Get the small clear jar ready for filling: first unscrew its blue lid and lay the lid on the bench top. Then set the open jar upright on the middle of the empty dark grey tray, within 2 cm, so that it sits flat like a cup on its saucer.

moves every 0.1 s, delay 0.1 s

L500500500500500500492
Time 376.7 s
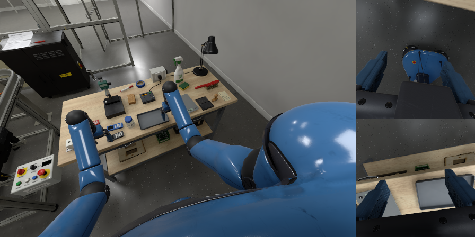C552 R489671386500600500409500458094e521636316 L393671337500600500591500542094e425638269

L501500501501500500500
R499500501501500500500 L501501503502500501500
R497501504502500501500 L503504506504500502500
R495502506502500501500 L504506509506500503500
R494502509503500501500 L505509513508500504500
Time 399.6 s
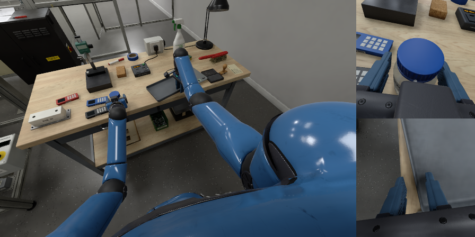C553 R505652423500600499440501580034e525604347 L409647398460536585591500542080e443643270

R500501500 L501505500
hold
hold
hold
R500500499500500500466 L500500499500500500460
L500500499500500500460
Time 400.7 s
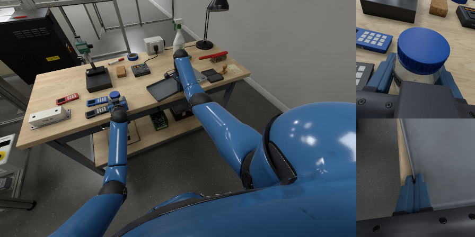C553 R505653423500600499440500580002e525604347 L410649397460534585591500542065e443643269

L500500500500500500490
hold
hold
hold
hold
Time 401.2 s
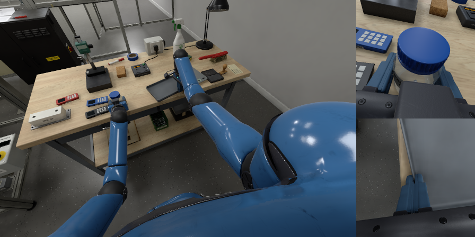C553 R505653424500600499440500580002e525604347 L410649397460534585591500542065e443643269

hold
R499499500500501500500 L499500500
R497499499
R494499497500501500500
R491499496500502500500 L500499500
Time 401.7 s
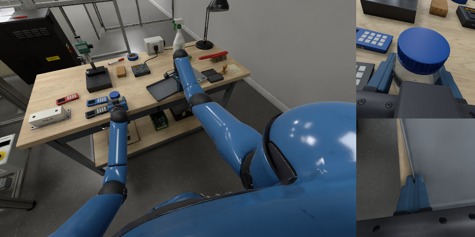C553 R504653423500600499441500581002e525604347 L409649397460534585591500542065e443643269

R488499495500502500500
R486499494500502500500 L500498500
R483499493500503500500
R481500492500503500500 L501497500
R479500491500503500500 L501497500
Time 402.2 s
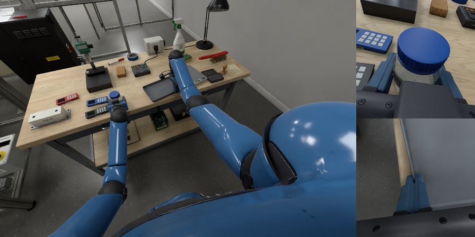C553 R496653420500600499445501583002e521606345 L410649397460534585591500542065e443643269

R479499490500504500500 L501497499
R478499490500504500500 L500497499
R478500490500504500500 L500497500
R478500490500504500500 L500497500
R479499490500504500500 L500497500
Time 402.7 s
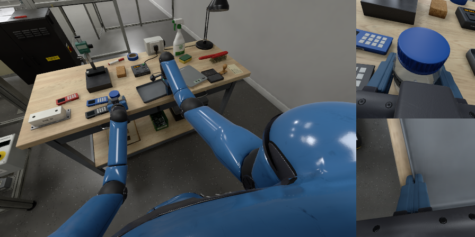C553 R484653415500600500451500587002e515607342 L410648397460534585591500542065e443643270

R479498490500503500500
R480498491500503500500 L500498499
R482498492500503500500 L500498499
R485498493500503500500 L500498499
R488499495 L500498500
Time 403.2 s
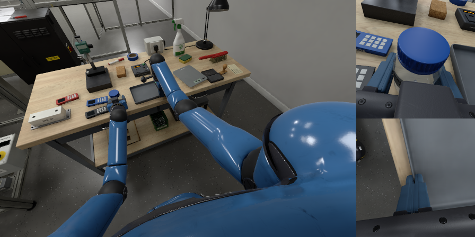C553 R474653410500600499457501590002e509606340 L410647397460534585591500542065e443643270

R491499496501501500500
R494499497
R496499498500501500500
hold
hold
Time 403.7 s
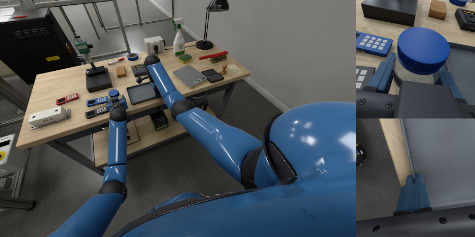C553 R470653408500600500459500591002e508606339 L410647397460534585591500542065e443642270

hold
R500499500500500500540
R500499500500500500540
R500499500500500500540
R500500499500500500540
R500500499500500500540
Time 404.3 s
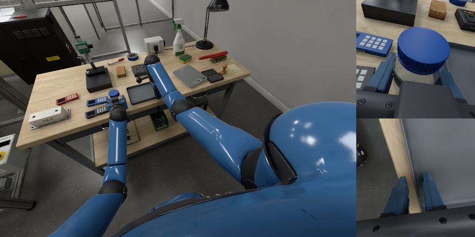C553 R470653408500600499459501591041e508606339 L410647397460534585591500542065e443643270

R500500500500500500533
R500499500
hold
hold
L501498500
hold
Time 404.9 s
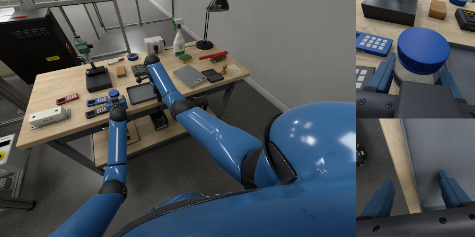C553 R470653408500600499459501591074e508605339 L410647397460534585591500542065e443642270

hold
L500499500
R500498500 L500498500
R500496500 L500497500
R500493500 L501497499
R500490500 L501497499
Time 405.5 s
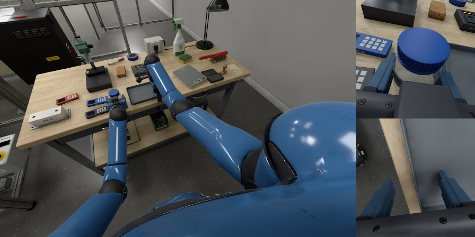C553 R470652408500600499459501591074e507605339 L410645398460534585591500542065e443642270

R499487500501502500500
R498486500500506500500 L500497500
R497484500500511500500 L500497500
R496483501500514500500 L500497500
R495483500500515500500 L501497500
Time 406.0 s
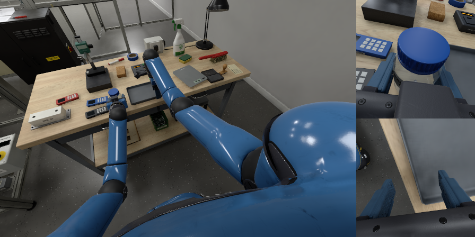C553 R469644408500600500471500596074e506602340 L410644398460534585591500542065e443642270

R495483500500516500500 L501497500
R494483500500515500500 L501497499
R494483500500515500500 L501497499
R493484500500515500500 L501498500
R493484500500515500500 L500497500
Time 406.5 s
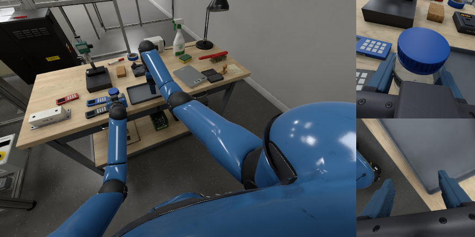C553 R465635409500600500500500600074e504595342 L411643398460534585591500542065e443642271

R493485499500515500500 L500497500
R493486499500515500500 L500497500
R493486499500515500500 L501497500
R492486498500515500500 L501497500
R491487498500515500500 L501498500
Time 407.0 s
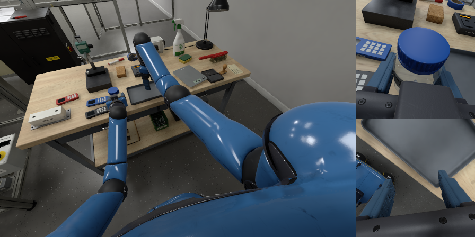C553 R461627408500600500529500596074e501589343 L411642398460534585591500542065e443642271

R492488498500514500500
R493490497500513500500 L500498500
R494492497500511500500
R495494498501509500500
R497495499501506500500
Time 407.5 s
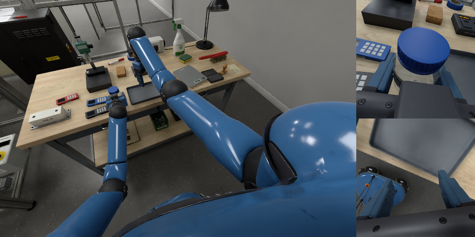C553 R457622407500600500551500586074e499584342 L411641398460534585591500542065e443642271

R498497499500504500500
R499498499
hold
hold
hold
L502499499
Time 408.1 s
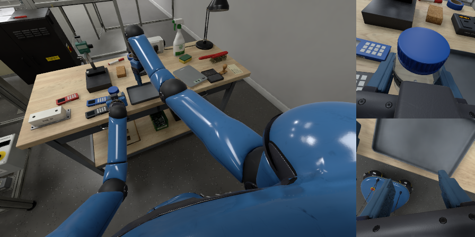C553 R456621407500600500556500583074e498584342 L411641398460534585591500542065e443642271

L504499499
L506499500
L509499500
L513499501
L516500502
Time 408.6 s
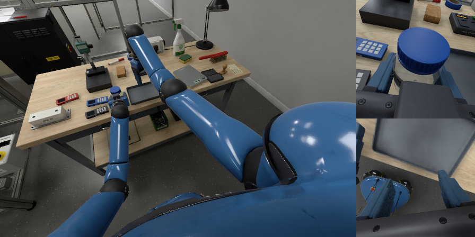C553 R456621407500600500556500583074e498584342 L415641398460534585591500542065e445642271

L520500503
L524500503
L528499505
L531499507
L533499509
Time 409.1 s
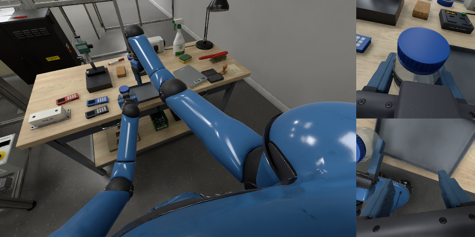C553 R456621407500600500556500583074e498584342 L429641401460534585591500543065e451640273

L533500510
L533500511
L533500512
L530500512
L526500511
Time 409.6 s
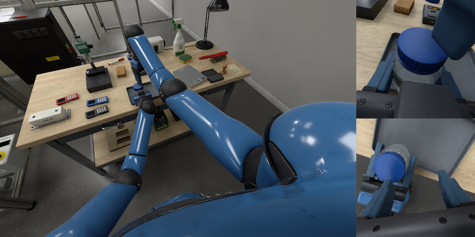C553 R456621407500600500556500583074e498584342 L446641407460534585590500543065e458635280

L521500509
L516500507
L511499505
L507499503
L503499501
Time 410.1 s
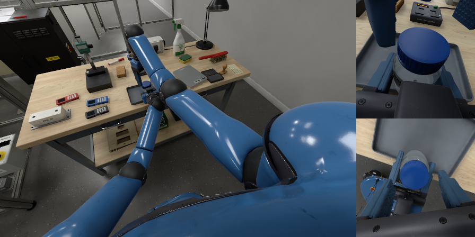C553 R456621407500600500556500583074e498584342 L454641411460534585591500542065e462631284

hold
hold
R500502500
R500504500
R501508499
R501511499
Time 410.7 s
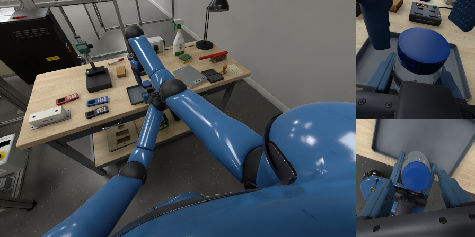C553 R456622407500600500556500583074e498585342 L455641411460534585591500542065e462631284

R500512500
R500511500
R501509499
R501505499
R501502499
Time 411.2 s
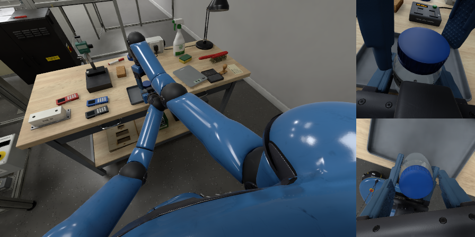C553 R457628406500600500556500583074e499588341 L455641411460534585591500542065e462631284

hold
hold
hold
R500499500500500500460
R500499501500500500460
R500499501500500500460
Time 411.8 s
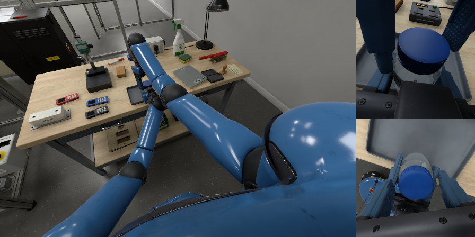C553 R457628407500600500556500583074e499588341 L455641411460534585591500542065e462631284

hold
R500500500500500501460
R501500500500500500460
R501500500500500500490
R500500500500500500490
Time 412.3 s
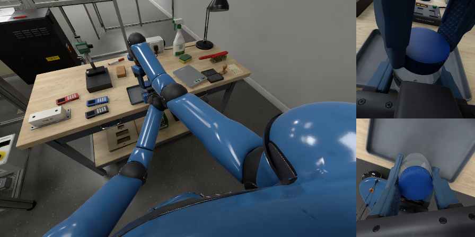C553 R457628407500600500556500583053e499588342 L455641411460534585591500542065e462631284

R500500500500500500490
hold
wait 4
R501500499500498500500
R501500499500494500500
R500500500500488500500
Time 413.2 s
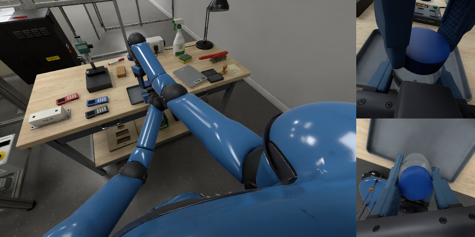C553 R457628407500600500553501585053e499588341 L455641411459534584590501544065e462631284

R501500500500483500500
R501500500501480500500
R501500500501480500500
R501500500500480500500
R501499500500481500500
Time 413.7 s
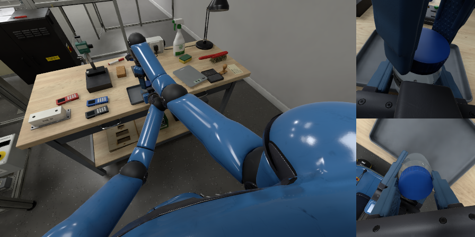C553 R457628407500600500525501597053e499588341 L455642411459534584590501544065e462631284

R500499500500485500500
R500500500500490500500
R500500500500495500500
hold
hold
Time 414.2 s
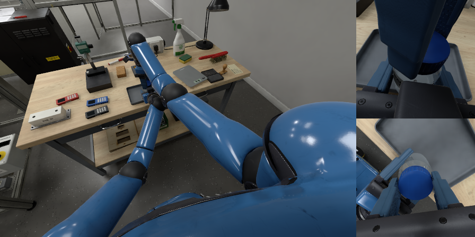C553 R457628407500600499510501600053e499588342 L455641411460534585590500543065e462631284

R501500500500497500500
R501500500500493500500
R501500500500489500500
R500500499500484500500
R500500499500477500500
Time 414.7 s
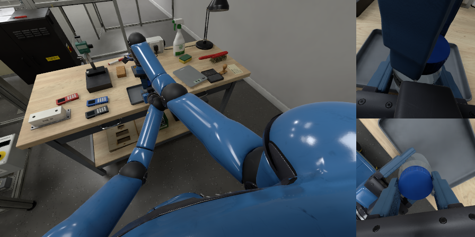C553 R457628407500600499493500600053e499588342 L455641411460534585591500542065e462631284

R500500499500471500500
R500500500500467500500
R500500500500465500500
R501499500500464500500
R501499500500464500500
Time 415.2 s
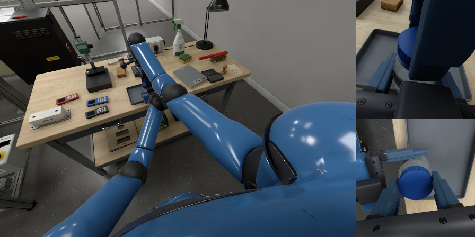C553 R457628407500600500436500577053e499588341 L455641411460535585591500543065e462631284

R501499500500464500500
R500500500500464500500
R500500500500464500500
R500499500500464500500
R501499500500463500500
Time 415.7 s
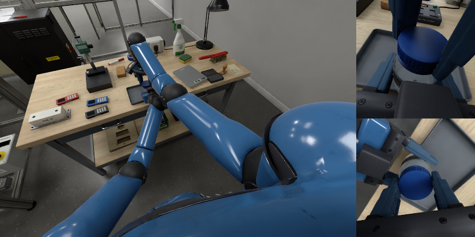C553 R457628407500600499402500518053e499588342 L455641411460535585590500543065e462631284

R501499500500463500500
R501500500500464500500
R500500500501465500500
R500500500501466500500
R500500500500469500500
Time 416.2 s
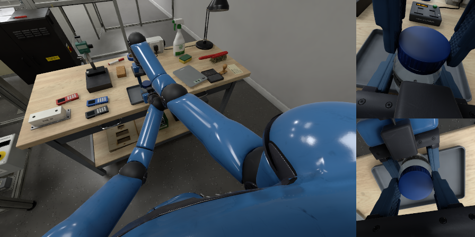C553 R457628407500600500412500452053e499588341 L455642411460534585590500543065e462631284

R500499500500475500500
R500499500500480500500
R500500500500487500500
R499500500501492500500
hold
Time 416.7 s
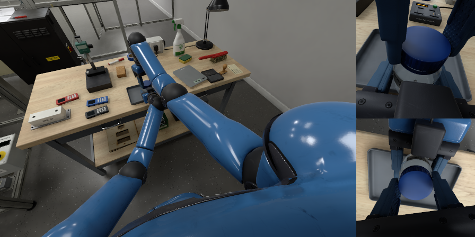C553 R457628407500600500432500426053e499588341 L454641411460535585590500543065e462631284

R500500500500499500500 L501499499
hold
hold
R499499500500497500500
R499499500501494500500
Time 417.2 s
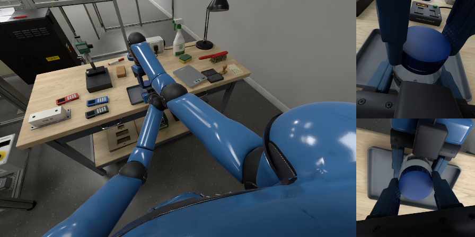C553 R457628407500600499434500424053e499587342 L455642411460535585590500543065e462631284

R499499500501489500500
R499500500500483500500
R500499500500476500500
R500499500500470500500
R500499499500466500500
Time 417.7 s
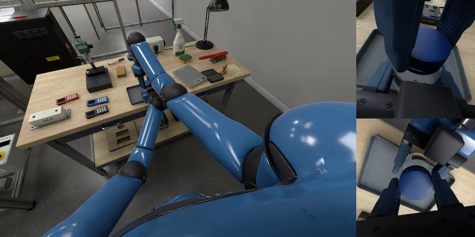C553 R457628407500600500467500406053e499587342 L455641411460535585590500543065e462631284

R499499499501463500500
R499499500500462500500
R499499500500462500500
R499499500500462501500
R500499500500462501500
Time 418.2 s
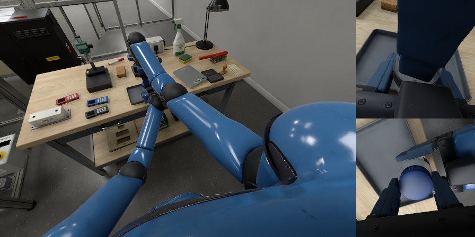C553 R457627407500600500537500407053e499588342 L454641411460534585590500543065e462631284

R500499500500462500500
R499499499500462500500
R499498499501462500500
R499498499500462501500
R500499499500462501500
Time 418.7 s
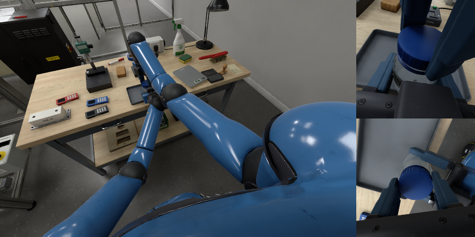C553 R457627407500600500589500455053e499588342 L455641411460534585590500543065e462631284

R500499500500462500500
R500500500500464500500
R500499499500468500500
R500499499500474500500
R500499499500480500500
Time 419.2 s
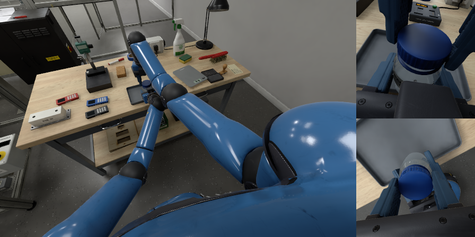C553 R457627407500600500599500517053e499588341 L455641411460534585591500542065e462631284

R500499499500486500500
R500500500500492500500
R500499500500497500500
R500499500500499500500
hold
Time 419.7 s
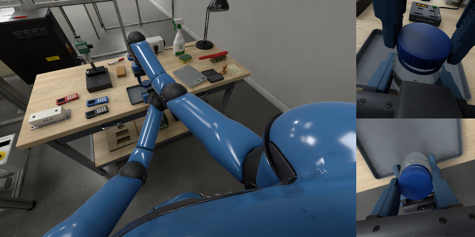C553 R457627407500600500595500531053e499588341 L455641411460534585591500542065e462631284

hold
hold
R500498500
R500496500
R501495499
R501494499
